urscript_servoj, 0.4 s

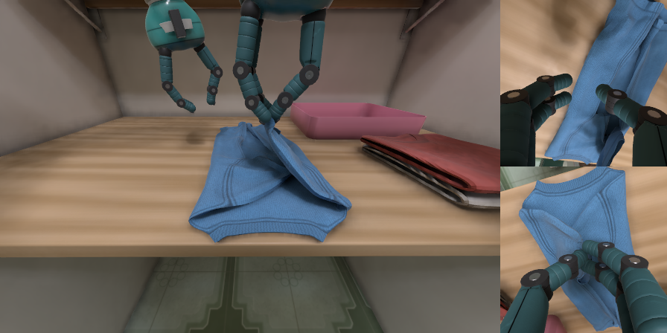R joints 115 48 -73 114 98 -87 11, 409 -16 916, 0 6 -100, 16 99 6, 0, tips 0 -4 146, 12 7 148, -12 3 146. L joints 115 63 -83 99 -83 72 -1, 556 119 907, 14 -16 -98, 45 -87 21, 26, tips 0 23 146, 12 -20 146, -12 -21 146. Torso joints 397. Base. Head 2 28. Camera 189 3 951, 88 3 -47, 3 -100 0
servoj([2.0133, 0.8331, -1.2709, 1.9875, 1.7152, -1.5144, 0.1939]) # right
rq_move(255) # right
set_thumb([0.000, -0.004, 0.146]) # right
set_index([0.012, 0.007, 0.148]) # right
set_middle([-0.012, 0.003, 0.146]) # right
servoj([2.0157, 1.0978, -1.4478, 1.7311, -1.4422, 1.2547, -0.0127]) # left
rq_move(202) # left
set_thumb([0.000, 0.023, 0.146]) # left
set_index([0.012, -0.020, 0.146]) # left
set_middle([-0.012, -0.021, 0.146]) # left
set_torso([0.397])
set_base([0.000, 0.000, 0.0000])
set_head([0.0345, 0.4886])

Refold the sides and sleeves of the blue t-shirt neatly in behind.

servoj([2.0254, 0.7370, -1.3291, 1.9108, 1.6774, -1.4813, 0.2708]) # right
set_thumb([0.000, 0.005, 0.142]) # right
set_index([0.012, -0.002, 0.144]) # right
set_middle([-0.012, -0.001, 0.145]) # right
servoj([2.0288, 1.0986, -1.4709, 1.7072, -1.4375, 1.2349, -0.0073]) # left
rq_move(201) # left
set_thumb([0.000, 0.023, 0.145]) # left
set_index([0.012, -0.021, 0.146]) # left
set_head([0.0330, 0.4888])
